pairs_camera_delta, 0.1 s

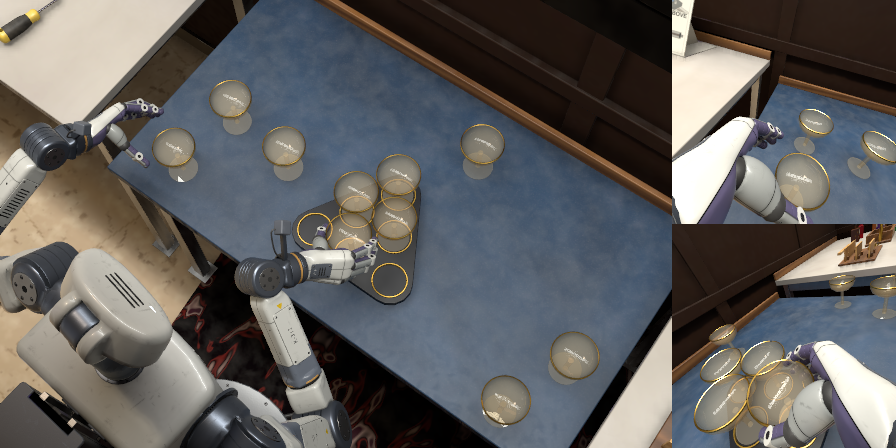R 23 24 1800, 31 -47 83, 94 30 -18, 80, tips 15 0 124, 21 98 125, 4 93 125, -13 91 122, -28 92 108. L -376 -178 1886, 77 34 54, -14 92 -37, 96, tips 15 13 123, 21 -105 124, 4 -106 126, -13 -106 122, -28 -104 102. Base. Camera 2560, -5 -38 -92

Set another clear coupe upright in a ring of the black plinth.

R: position x=+0 y=+0 z=+1 rotation rx=-0.1 ry=-0.3 rz=+0.1 grip=-15 thumb thumb_x=+1 thumb_y=+14 thumb_z=+0 index index_x=-1 index_y=-9 index_z=+1 middle middle_x=+0 middle_y=-3 middle_z=+0 ring ring_x=+0 ring_y=+0 ring_z=+0 little little_x=+0 little_y=+0 little_z=+0 | L: position x=+2 y=+1 z=+1 thumb thumb_x=+0 thumb_y=+0 thumb_z=+1 index index_x=+0 index_y=+0 index_z=+0 middle middle_x=+0 middle_y=+0 middle_z=+0 ring ring_x=+0 ring_y=+0 ring_z=+0 little little_x=+0 little_y=+0 little_z=+0 | base forward=+0 left=+0 turn_left=+0.0
